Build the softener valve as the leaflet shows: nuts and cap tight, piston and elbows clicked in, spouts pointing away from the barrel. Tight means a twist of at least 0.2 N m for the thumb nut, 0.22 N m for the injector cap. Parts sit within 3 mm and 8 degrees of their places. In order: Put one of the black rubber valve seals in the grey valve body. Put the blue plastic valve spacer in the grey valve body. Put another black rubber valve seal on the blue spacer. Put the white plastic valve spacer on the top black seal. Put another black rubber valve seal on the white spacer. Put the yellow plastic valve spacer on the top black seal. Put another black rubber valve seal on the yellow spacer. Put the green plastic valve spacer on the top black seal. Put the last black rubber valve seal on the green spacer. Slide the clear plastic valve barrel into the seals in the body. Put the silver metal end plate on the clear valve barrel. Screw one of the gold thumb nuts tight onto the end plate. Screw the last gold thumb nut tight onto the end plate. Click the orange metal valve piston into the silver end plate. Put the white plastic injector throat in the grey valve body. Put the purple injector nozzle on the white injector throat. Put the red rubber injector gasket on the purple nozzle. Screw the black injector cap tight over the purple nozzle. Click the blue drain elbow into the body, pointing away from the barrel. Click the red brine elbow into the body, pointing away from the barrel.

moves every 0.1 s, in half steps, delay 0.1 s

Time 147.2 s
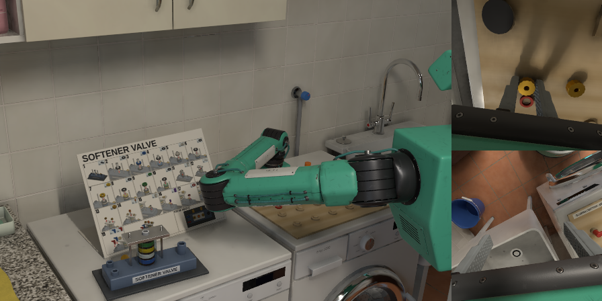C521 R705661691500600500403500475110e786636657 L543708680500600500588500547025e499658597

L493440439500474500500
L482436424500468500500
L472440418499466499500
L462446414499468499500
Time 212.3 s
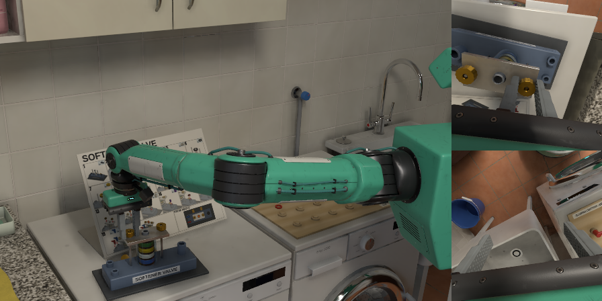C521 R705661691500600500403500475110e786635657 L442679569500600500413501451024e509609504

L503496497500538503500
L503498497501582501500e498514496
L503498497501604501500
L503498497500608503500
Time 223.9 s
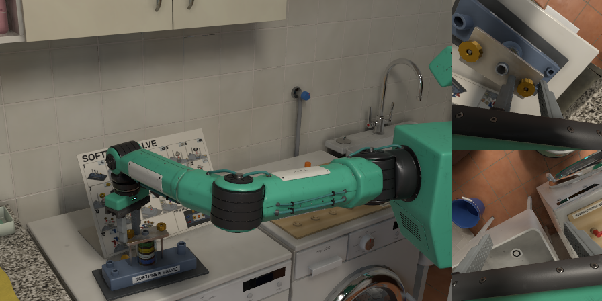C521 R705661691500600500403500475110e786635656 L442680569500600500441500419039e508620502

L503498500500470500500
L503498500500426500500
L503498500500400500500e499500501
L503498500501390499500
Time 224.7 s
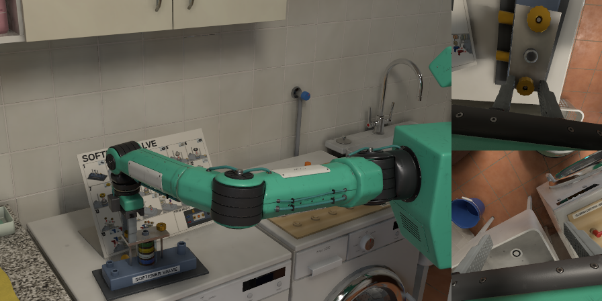C521 R705661691500600500403500475110e786635656 L442680569500600500554500416036e508618502

L503498500501390499500
L501498499499390499500
L501498499499390499500e500494503
L503498500501390499500
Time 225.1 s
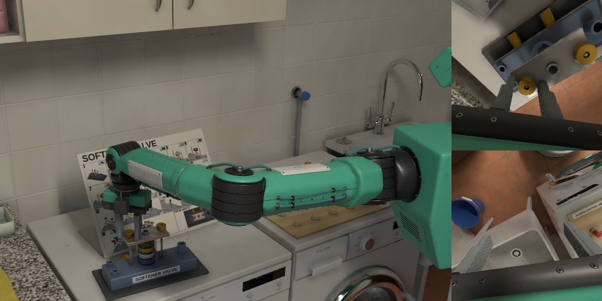C521 R705661691500600500403500475110e786635657 L442680569500600500596500474036e508616503

L503498500501390499500e500500500
L503498497500390500500
L501498499500390500500
L503496500501390499500e500492503
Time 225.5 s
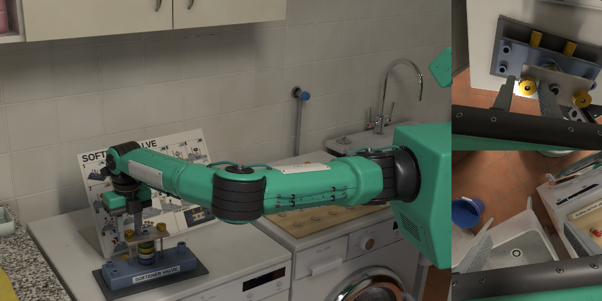C521 R705661691500600500403500475110e786635657 L442680569500600500584500554036e508616503

L503496500501390499500
L503498500500390497500e499498501
L509498502500390497500
L513496506500390497500
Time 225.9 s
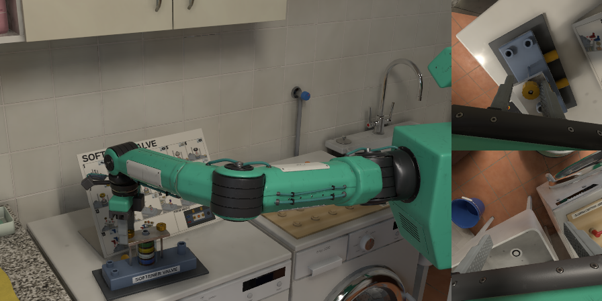C521 R704661691501600500403501475110e786635657 L440680568499600500507500600040e508614503

L519496509501388496500e499496504
L510498504501388499500e499496504
L500500497501388499500e499494504
L498500496500390497500
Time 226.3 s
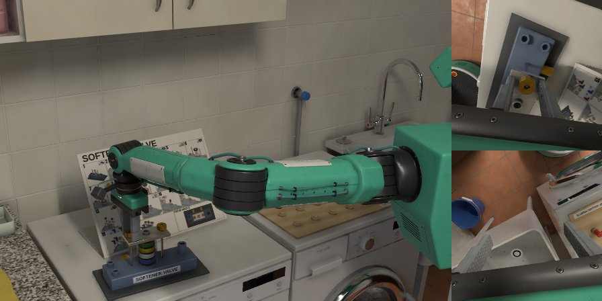C521 R706661691500600500403500475110e786635656 L442679570499600500438500579036e508612503

L500498497500390497500
L503496497501390499500e500492503
L503496500501420499500
L503496500500464500500
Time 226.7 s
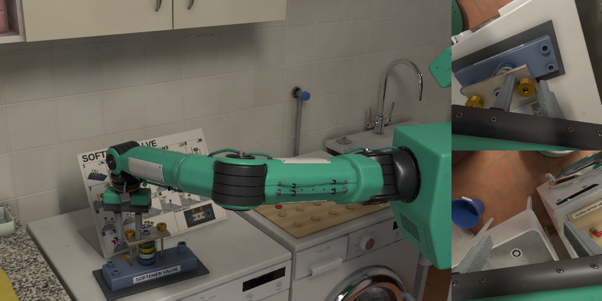C521 R705661691500600500403500475110e786635657 L442680569500600500400500507036e509609504

hold
L503498497500500500476
hold
hold
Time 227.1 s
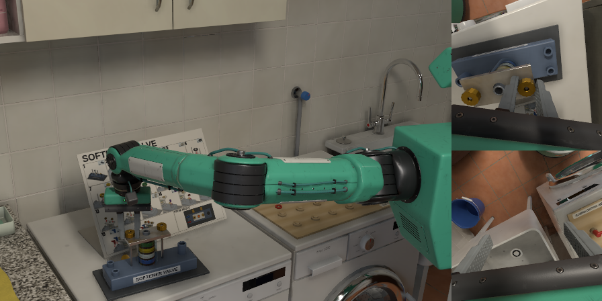C521 R705661691500600500403500475110e786635657 L442680569500600500400500491025e508609504

hold
hold
L500498497501526501500
L500498497501566501500
L500498497500592503500e499510499
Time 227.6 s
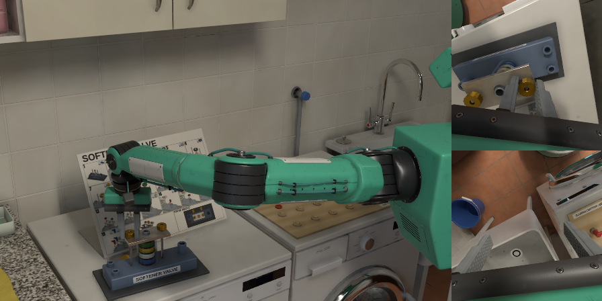C521 R705661691500600500403500475110e786635657 L442680569500600500400500499025e509609504

L500498497500600503500
L500498497500600503500
L500498497500600503500e498514496
L501498499502600504500
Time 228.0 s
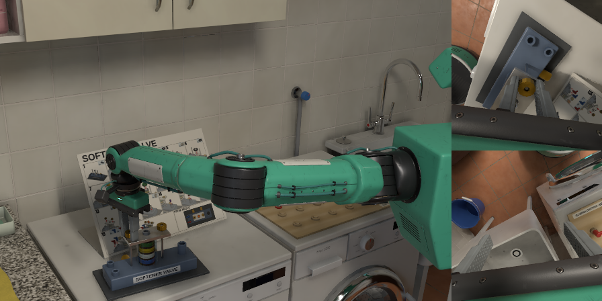C521 R705661691500600500403500475110e786635657 L442680569501600500431501572025e508611504

L501498499503600503500
L501500496501600501500
L501500496500600503500e500512497
L501500496500600503500
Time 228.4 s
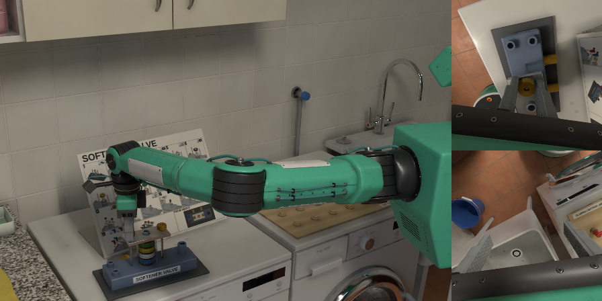C521 R705661691500600500403500475110e786635656 L442680569501600500499500600025e508613503

L501500496501600501500
L501500496501600501500e499510499
L501500496500600503500
L501500496500600503500
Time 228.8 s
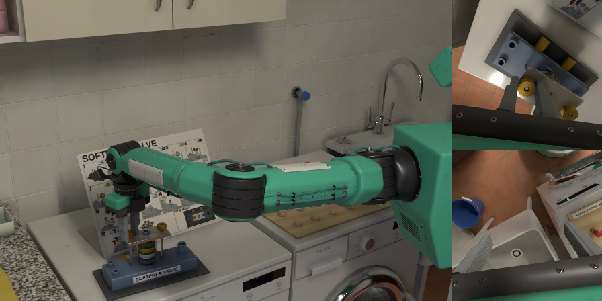C521 R705661691500600500403500475110e786635656 L442680569500600500568500573025e508615503

L501500496499600501500e499506501
L501500496499600501500
L501500496499600501500
L500500494500574503500e499510499
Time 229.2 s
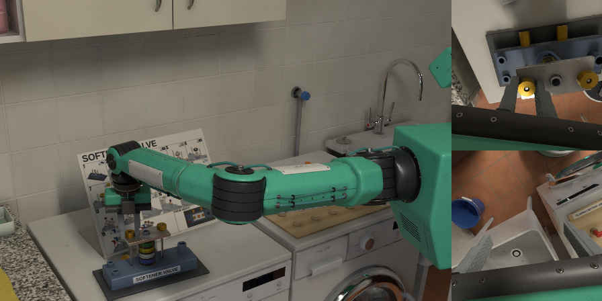C521 R705661691500600500403500475110e786635657 L442680569500600500600500506025e508616503

L500500494500534503500
hold
hold
L500500494500518500500
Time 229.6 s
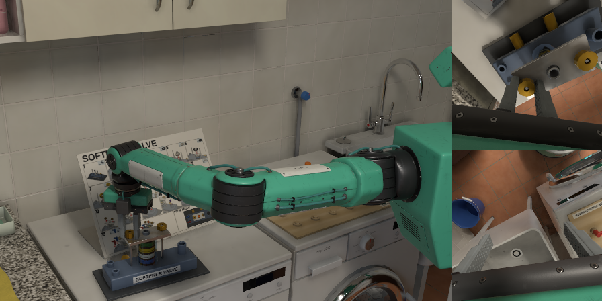C521 R705661691500600500403500475110e786635656 L442680569500600500598500482025e508617502

L500500494499540501500
L500500494499546501500
L500500494499546501500
L500500494501548501500
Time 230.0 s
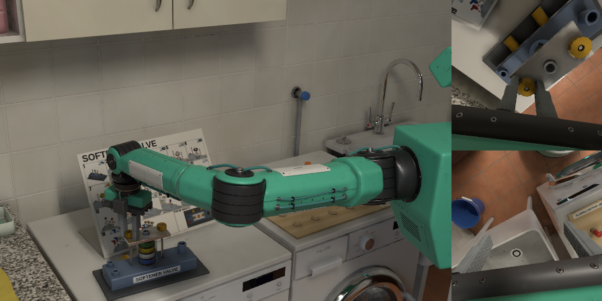C521 R705661691500600500403500475110e786635656 L442680569500600500590500455025e508617503

L500500494501548501500
L500500494500546503500e499510499
L500500494500548503500
L500500494500548503500
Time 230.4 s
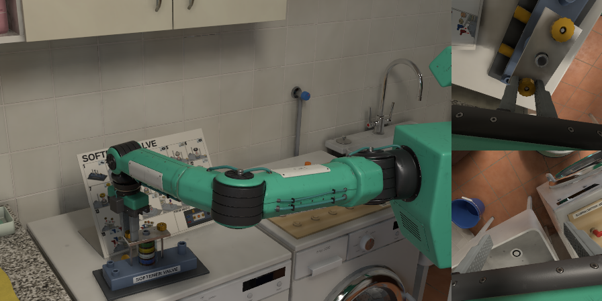C521 R705661691500600500403500475110e786635656 L442680569500600500568500426025e508618502

L500500494499548501500
L498500496499548501500
L498500496500548503500
L498500496500546503500
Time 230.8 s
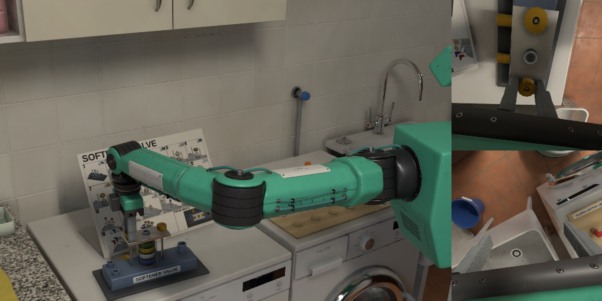C521 R705661691500600500403500475110e786635656 L442680569500600500537500407025e508618502

L500500494500546500500
L498500496500548500500e500508500
L498500496500548503500
L498500496500548503500
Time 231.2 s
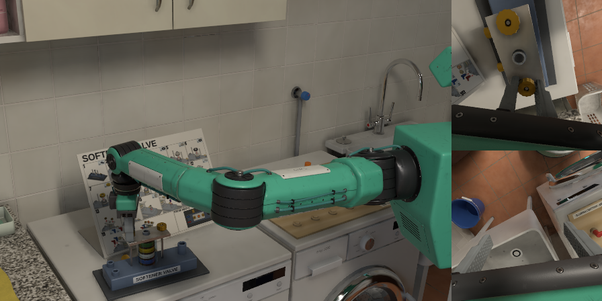C521 R705661691500600500403500475110e786635656 L442680569501600500502500400025e508619502

L498500496501546501500
L498500496500536500500
L498500496499524501500
L500500497500518503500
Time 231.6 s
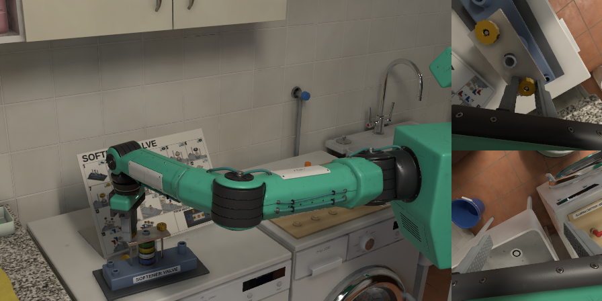C521 R705661691500600500403500475110e786635657 L442680569501600500473500404025e508619502

L501500496501516501500
L501500496500516500500
L501500496500516500500
L501500496500518500500e499506501
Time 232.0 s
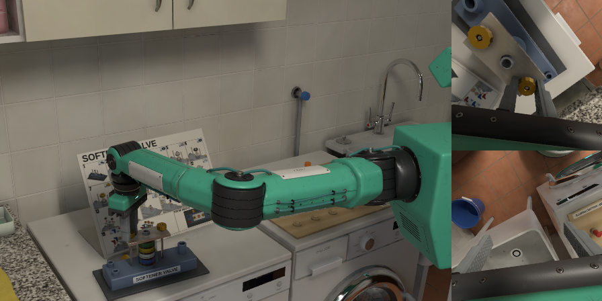C521 R705661691500600500403500475110e786635657 L442680569500600500461500408025e508619502

L501500496500518500500
L501500496500516500500
L501500496500516500500
L501500496500516500500
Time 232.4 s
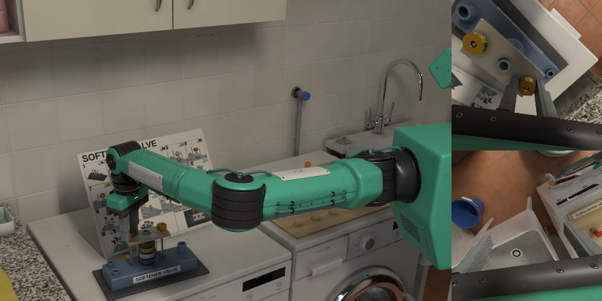C521 R705661691500600500403500475110e786635657 L442680569500600500450500413025e508620502

L501500496500514500500
L501500496500508500500
hold
hold
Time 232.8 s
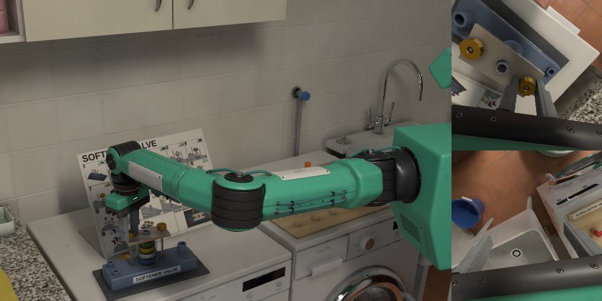C521 R705661691500600500403500475110e786635657 L442680569501600500443500418025e508619502

L501498499
hold
hold
hold
L501498499500500500500
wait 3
L501498499500500500515
L501498499500500500511
hold
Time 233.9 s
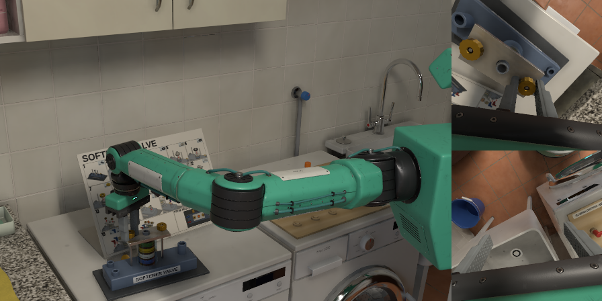C521 R705661691500600500403500475110e786635657 L442680569501600500443500418025e508619503

hold
L503498500501490501500
L503498497501452501500
L504498496500416500500
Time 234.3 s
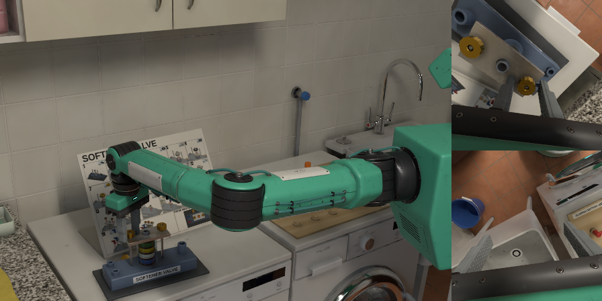C521 R705661691500600500403500475110e786635657 L442680569500600500449500414037e508619502

L506498500500400497500e499500501
L509498505501398496500
L507500504501396499500
L504500498500396500500e500498500
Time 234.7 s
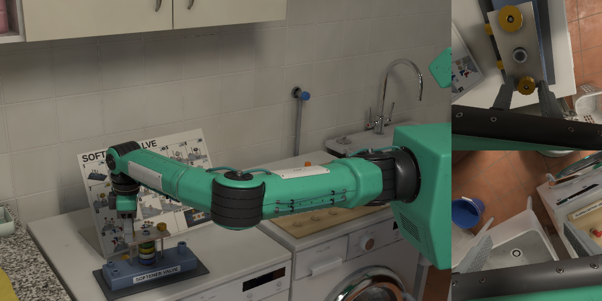C521 R705661691500600500403500475110e786635657 L442680569500600500510500401036e508618502

L503500497501398499500
L501500499501398499500
L503500500500398497500
L504500501501398499500e500494503
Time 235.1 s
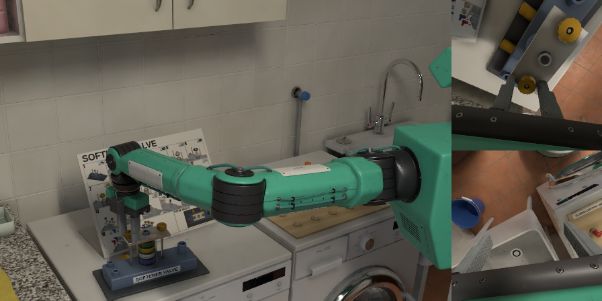C521 R705661691500600500403500475110e786635657 L442680568500600500583500444036e508617502

L503498503501398499500
L501498501501396499500e500500500
L501498499500396500500
L503498497500398500500
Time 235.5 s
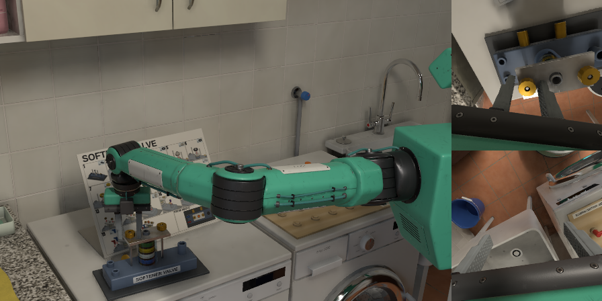C521 R705661691500600500403500475110e786635657 L442680569501600500600500509036e508616503

L503498497501398499500e501492501
L501498501501398499500
L500498500500398500500e500494503
L501498499500408500500
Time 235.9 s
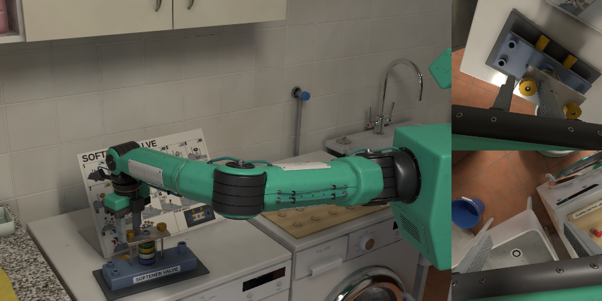C521 R705661691500600500403500475110e786636657 L442680569500600500557500582036e508614503

L503498500500444500500
L507498504500482500474
L509498505
hold
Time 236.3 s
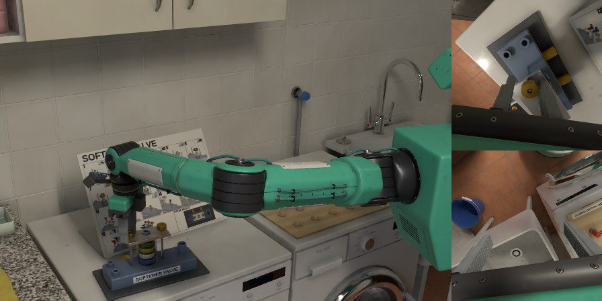C521 R705661691500600500403500475110e786636657 L441680569499600500527500596026e508612503

L504498496501500499500
hold
hold
L506498497500504500500
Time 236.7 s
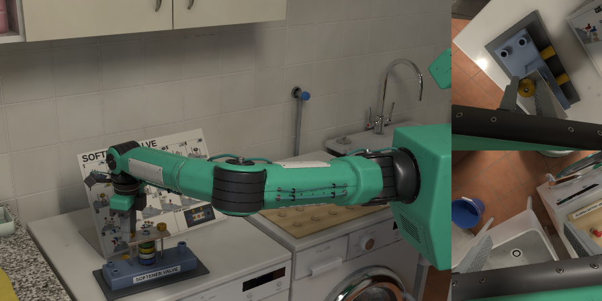C521 R705661691500600500403500475110e786636657 L442680569500600500526500597024e508612504

L506498497500522500500
L504498496500542500500e499508499
L504498496500550500500
L503498494500550500500
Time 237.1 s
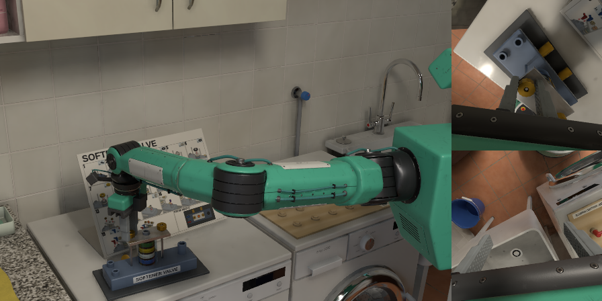C521 R705661691500600500403500475110e786636657 L442680569500600500543500590025e508613503

L501498496500538500500
L501498496500526500500
L501498496500520500500
L501498496499520501500
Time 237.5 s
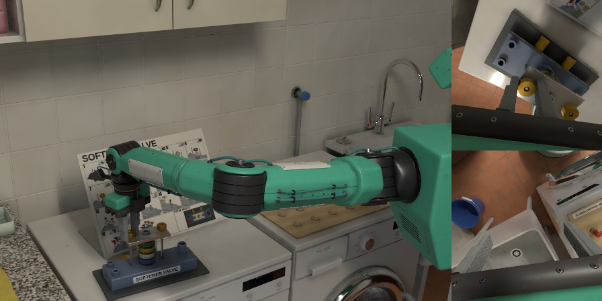C521 R705661691500600500403500475110e786636657 L442680569500600500562500578025e508613503

L501498496499520501500
L501498496500520500500e499510499
L501498496500530500500
L501498496501544501500
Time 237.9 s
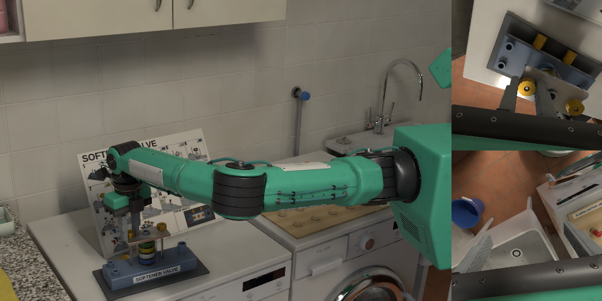C521 R705661691500600500403500475110e786635657 L442680569500600500572500569024e508614503

L501498496501550501500
L500498497500550500500
L500498497500552500500
L500498497501550501500
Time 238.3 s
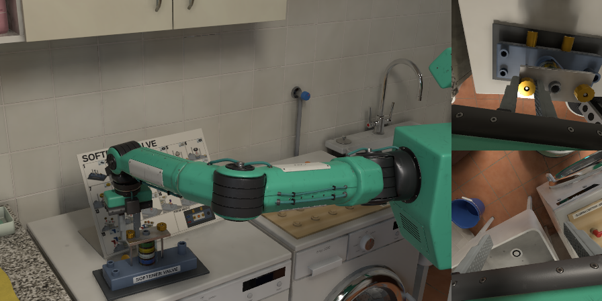C521 R705661691500600500403500475110e786635657 L442680569500600500593500538024e508614503

L500498497501538501500
L500498497500526500500e500506500
L500498497500520500500
L500498497500518500500
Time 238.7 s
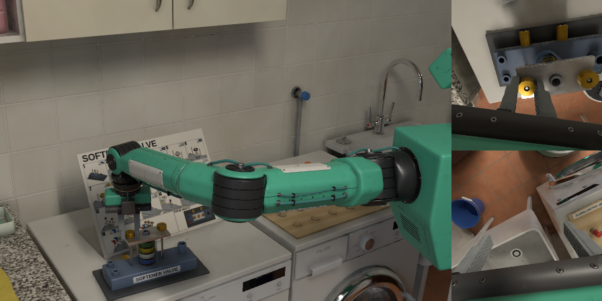C521 R705661691500600500403500475110e786636657 L442680569500600500599500514024e508615503

L500498497500518500500
L500498497500520500500
L500498497501532501500
L500498497501542501500
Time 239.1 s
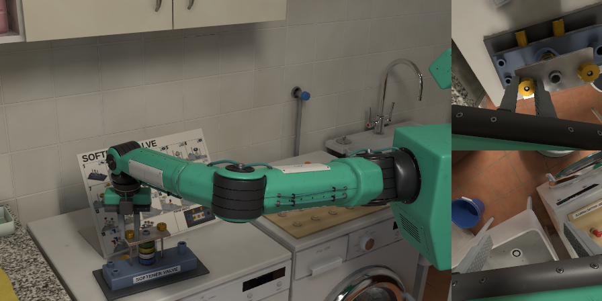C521 R705661691500600500403500475110e786636657 L442680569500600500600500503024e508615503

L500498497500536503500
L500498497499526501500e499510499
L500498497500520500500
L500498497501520501500
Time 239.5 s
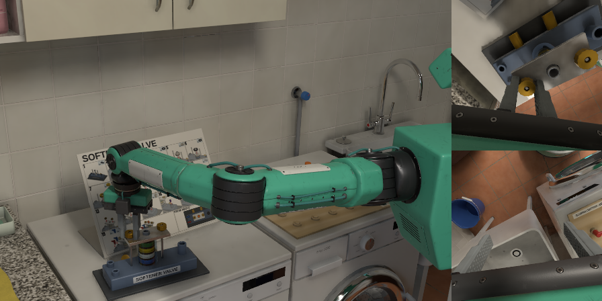C521 R705661691500600500403500475110e786635657 L442680569501600500598499478024e508616503

L501498499500496500500
R501498499
hold
hold
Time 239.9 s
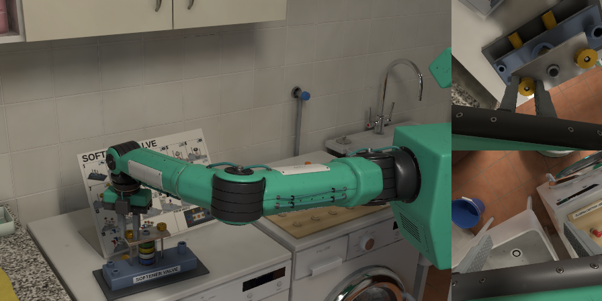C521 R705661691500600500403500475110e786635657 L442680569501600500598499479023e508616503

hold
L501498499500502500514
L501498499500502500513
hold
hold
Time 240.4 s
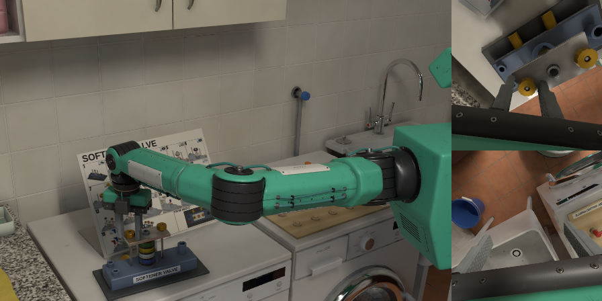C521 R705661691500600500403500475110e786635657 L442680569501600500598499478036e508616503

L503494497
L503484497
L510472501
L527462511
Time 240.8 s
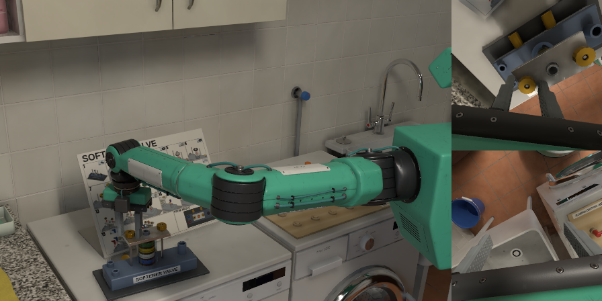C521 R705661691500600500403500475110e786635657 L442679569501600500598499478036e508616503

L549462523500500503500
L571476535e511500485
L577498538
L562524530
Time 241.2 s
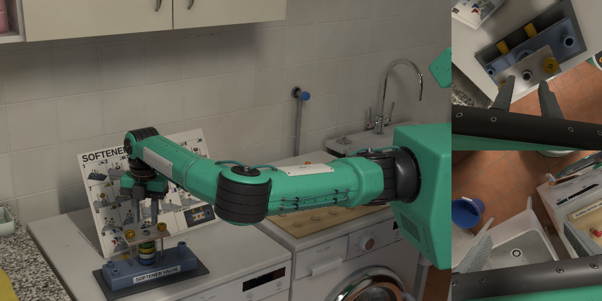C521 R705661691500600500403500475110e786635657 L454672575499600500598501478036e510615500

L540538518
L519532509
L507520501
hold
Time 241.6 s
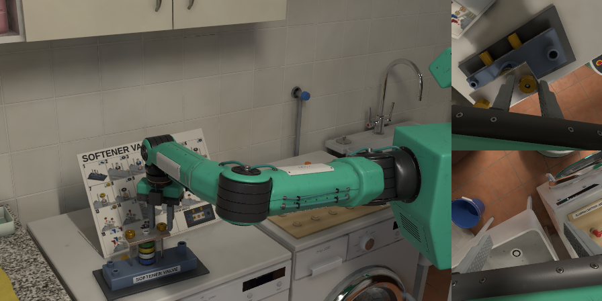C521 R705661691500600500403500475110e786635657 L461678579499600500598501478036e511615499

L501500499
L501498499500500500476
hold
hold
